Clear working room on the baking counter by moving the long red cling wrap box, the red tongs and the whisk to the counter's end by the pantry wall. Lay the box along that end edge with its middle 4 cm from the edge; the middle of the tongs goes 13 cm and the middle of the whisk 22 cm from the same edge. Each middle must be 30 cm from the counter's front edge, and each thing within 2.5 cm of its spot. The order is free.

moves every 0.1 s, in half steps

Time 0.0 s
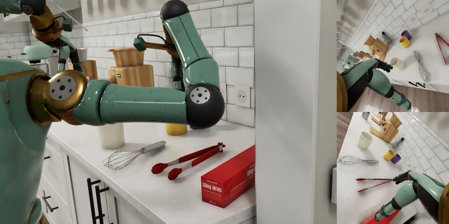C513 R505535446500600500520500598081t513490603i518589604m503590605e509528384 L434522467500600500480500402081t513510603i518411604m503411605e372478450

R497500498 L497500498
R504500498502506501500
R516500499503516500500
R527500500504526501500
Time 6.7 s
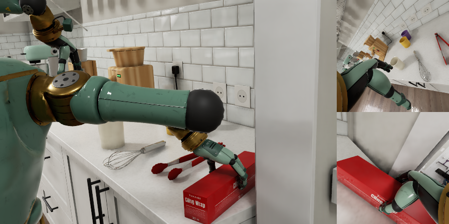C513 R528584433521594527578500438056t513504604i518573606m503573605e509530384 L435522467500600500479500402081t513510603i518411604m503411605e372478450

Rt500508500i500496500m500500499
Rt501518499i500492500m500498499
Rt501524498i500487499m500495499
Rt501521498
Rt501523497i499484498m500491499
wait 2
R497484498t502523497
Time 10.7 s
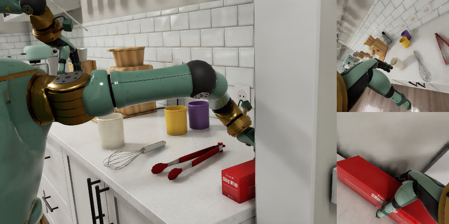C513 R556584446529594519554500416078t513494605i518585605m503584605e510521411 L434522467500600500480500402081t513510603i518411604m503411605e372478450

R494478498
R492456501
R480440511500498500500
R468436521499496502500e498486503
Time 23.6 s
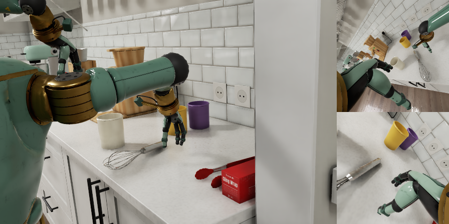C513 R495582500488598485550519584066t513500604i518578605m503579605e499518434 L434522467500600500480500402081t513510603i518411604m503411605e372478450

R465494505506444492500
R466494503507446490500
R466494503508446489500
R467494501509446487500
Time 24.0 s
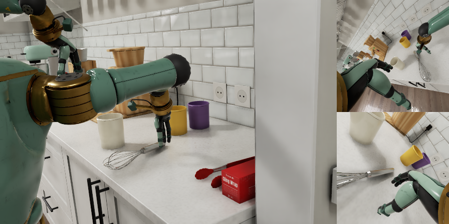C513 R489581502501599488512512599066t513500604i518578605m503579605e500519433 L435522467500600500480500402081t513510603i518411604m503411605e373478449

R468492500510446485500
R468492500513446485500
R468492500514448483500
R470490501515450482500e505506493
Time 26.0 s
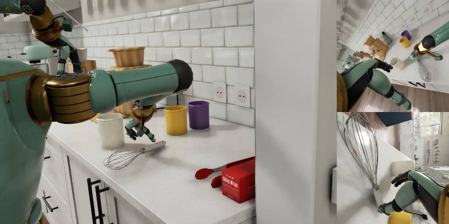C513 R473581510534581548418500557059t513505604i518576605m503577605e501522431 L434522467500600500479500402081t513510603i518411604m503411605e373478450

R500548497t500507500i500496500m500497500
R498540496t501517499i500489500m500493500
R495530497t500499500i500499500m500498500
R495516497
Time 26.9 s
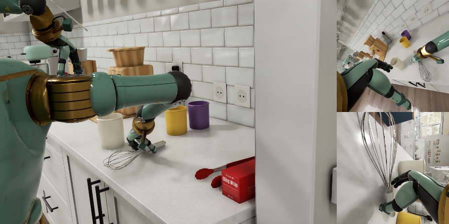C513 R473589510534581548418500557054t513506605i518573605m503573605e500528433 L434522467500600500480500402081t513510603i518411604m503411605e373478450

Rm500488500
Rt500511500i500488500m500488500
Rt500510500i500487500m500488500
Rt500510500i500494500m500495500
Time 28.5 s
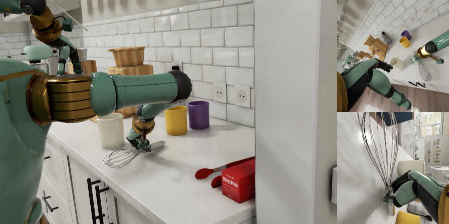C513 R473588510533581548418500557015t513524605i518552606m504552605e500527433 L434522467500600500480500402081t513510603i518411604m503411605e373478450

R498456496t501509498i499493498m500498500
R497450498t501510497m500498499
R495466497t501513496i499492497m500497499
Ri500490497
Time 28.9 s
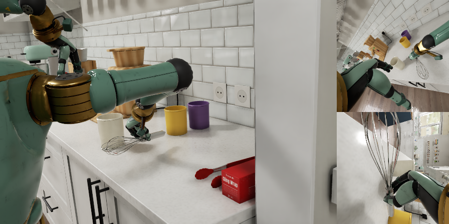C513 R473579510533581548418500557015t513524604i517552606m504552605e501521432 L434522467500600500479500402081t513510603i518411604m503411605e373478450

Rt501514496
Rt501515495i499489496m500496498
hold
Rt501514496
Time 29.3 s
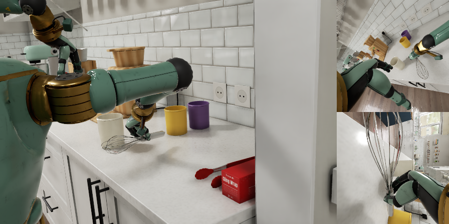C513 R474579510533581548418500557014t513525604i517552605m504551605e501521432 L435522467500600500480500402081t513510603i518411604m503411605e373478450

R509500491500502500500
R532500483500506500500t501516495i500489496
R557500474500510500500
R576502468500514500500e522504462
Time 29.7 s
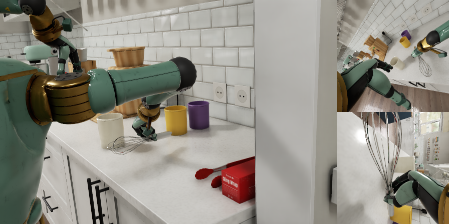C513 R481580507535581546420500561014t513525604i518551605m504551604e503520427 L434522467500600500479500402081t513510603i518411604m503411605e373478449

R589502465500518500500
R594502464501520498500
R596502465501520498500
R596502465500522500500
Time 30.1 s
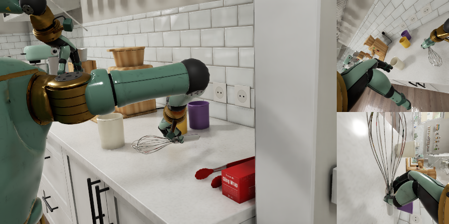C513 R503580500541581542430499571014t513525604i518551605m504551604e508521417 L435522467500600500479500402081t513510603i518411604m503411605e372478450

R596500465500522500500
R596502465500520497500
R590504466500516497500
R584506468498510499500
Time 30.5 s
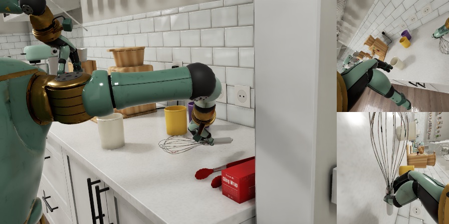C513 R525581493547581535441499581014t513525604i518551605m504551605e510523411 L434522467500600500479500402081t513510603i518411604m503411605e372478450

R568514472
R548526480501502498500
R529532486
R513530492
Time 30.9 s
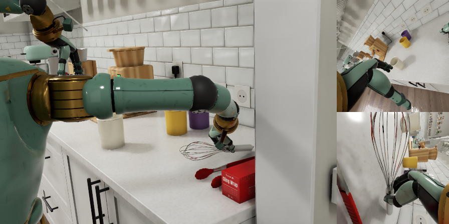C513 R538587489547581534443499582014t513525604i518551605m504551605e510529411 L435522467500600500479500402081t513510603i518411604m503411605e372478450

R502520494
hold
hold
hold
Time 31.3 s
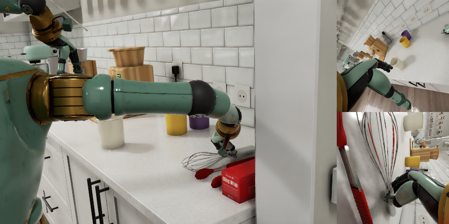C513 R539590489548581534443499582014t513525604i518551605m503551604e509531411 L434522467500600500480500402081t513510603i518411604m503411605e372478450

Rt502517494i499489496m500496499
hold
hold
R494496498
hold
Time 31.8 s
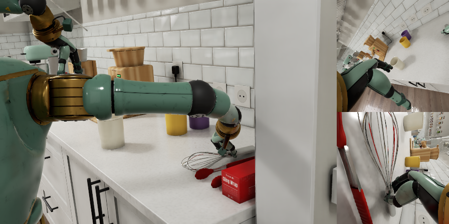C513 R539590489548581534443499582013t513525604i518551605m503552604e509531412 L435522467500600500479500402081t513510603i518411604m503411605e372478450

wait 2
Rt500508498i499494498m500498500
Rt499500500i500499500m500499500
Rt500499500i500501500m500501500
Rt500498500i500503500m500503500
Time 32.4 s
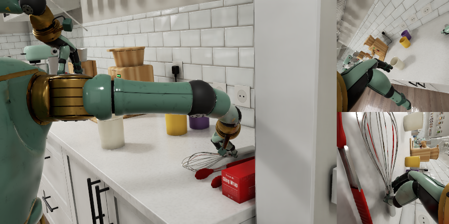C513 R539590489548581534443499582016t513523605i518552606m503552605e509531411 L434522467500600500479500402081t513510603i518411604m503411605e372478450

Rt500497500i500504500m500504500
Rt500493500i500510500m500508500
Rt500485500i500517500m500514500
Rt500482500i500519500m500516501
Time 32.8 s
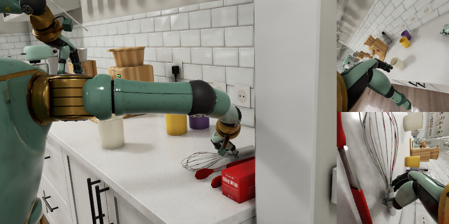C513 R539590489548581534443499582034t513516605i518563606m503561605e509531411 L434522467500600500479500402081t513510603i518411604m503411605e372478450

Rm500515501
Rm500509500
hold
hold
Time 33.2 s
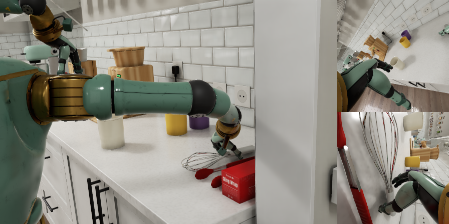C513 R539590489548581534443499582060t513503605i518576606m503576605e509531412 L434522467500600500480500402081t513510603i518411604m503411605e372478450

R494488498
R494470498
R492450497
R488434496
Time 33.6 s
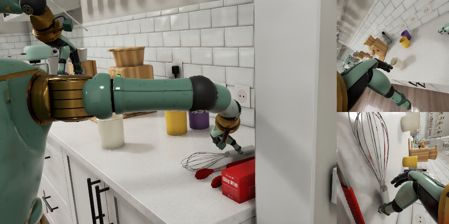C513 R538584489548581534443500582061t513502604i518576606m503576605e510528410 L435522467500600500480500402081t513510603i518411604m503411605e372478450

R476428495
R462430495
R455436495e503486475
R449448496
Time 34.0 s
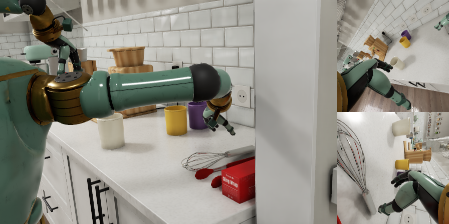C513 R532569488548581534443500582061t513502604i518576606m503576605e511522404 L434522467500600500480500402081t513510603i518411604m503411605e372478450

R452460495
R458468497
R470476498
hold
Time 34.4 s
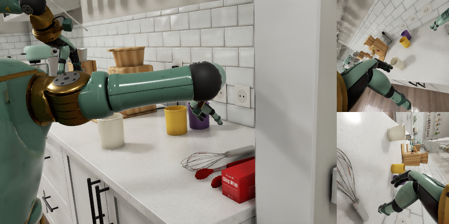C513 R524562488548581534443500582061t513502604i518576606m503576605e511521401 L434522467500600500480500402081t513510603i518411604m503411605e372478450

hold
hold
hold
hold
R494500498
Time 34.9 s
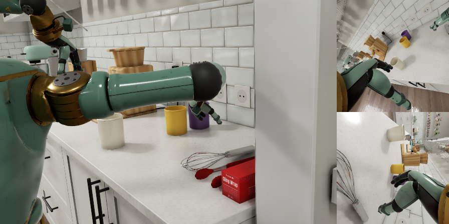C513 R524562488548581534443500582061t513502604i518576606m503576605e511521401 L435522467500600500479500402081t513510603i518411604m503411605e372478450

hold
R495500497
hold
hold
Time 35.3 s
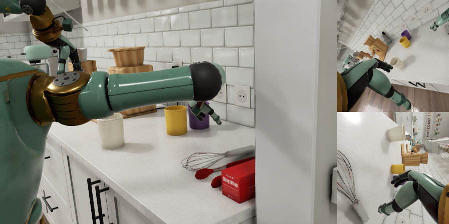C513 R524562488548581534443500582061t513502604i518576606m503576605e511521401 L434522467500600500480500402081t513510603i518411604m503411605e372478450

hold
hold
hold
hold
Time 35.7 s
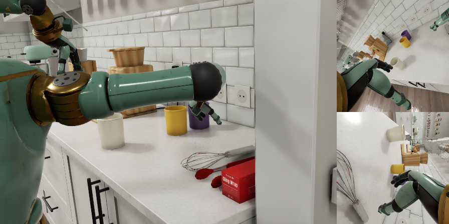C513 R524562488548581534443500582061t513502604i518576606m503576605e511521401 L434522467500600500480500402081t513510603i518411604m503411605e372478450

done
